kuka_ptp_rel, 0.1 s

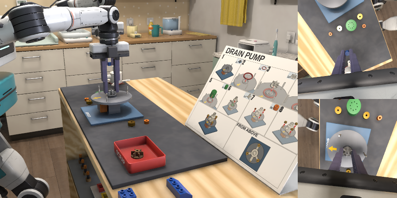R joints 107 11 -99 70 -72 90 -53, 522 -39 106, 0 0 -100, 94 35 0, 29. L joints 114 35 -99 85 -71 97 -40, 500 190 158, 0 0 -100, -100 0 0, 14. Torso joints 304. Camera 613 -1081 416, 4 95 -32, 100 -4 0

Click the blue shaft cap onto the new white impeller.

R: PTP_REL {A1 -0.13, A2 0.11, A3 -0.08, A4 0.17, A5 -0.10, A6 -0.17, A7 0.04}
R: GRIP(25.8)
L: GRIP(0.0)
